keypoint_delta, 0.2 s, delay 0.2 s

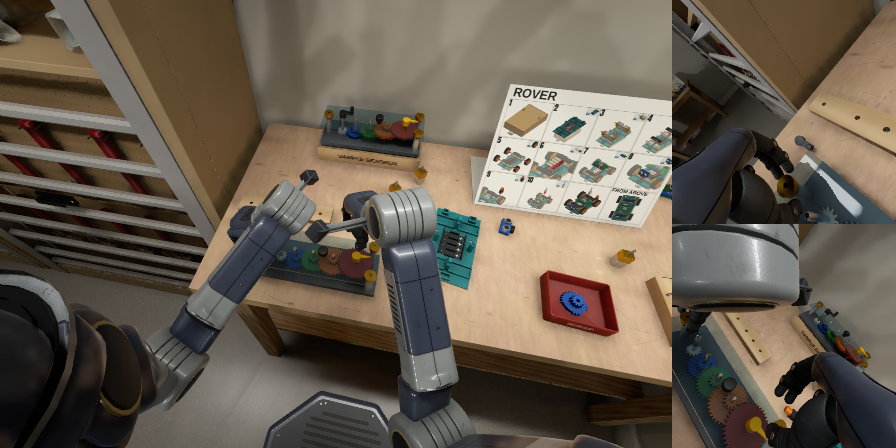R 40 521 335, 0 100 0, -22 0 97, 29, tips 15 25 124, 24 69 125, 6 69 125, -10 40 66, -22 39 60. L -166 602 376, 0 100 0, 86 0 -50, 29, tips 15 -25 124, 24 -69 125, 6 -69 125, -10 -40 66, -21 -39 60. Base. Head 12 55. Camera 685, 0 82 57, 100 0 0

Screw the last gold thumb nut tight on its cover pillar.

R500500500500500504502500495t500499500i500500500m500500500r500500500l500500500 L500500499490500506509500495t499494500i500504500m500506500r500500499l499500499 B500500500 E500500
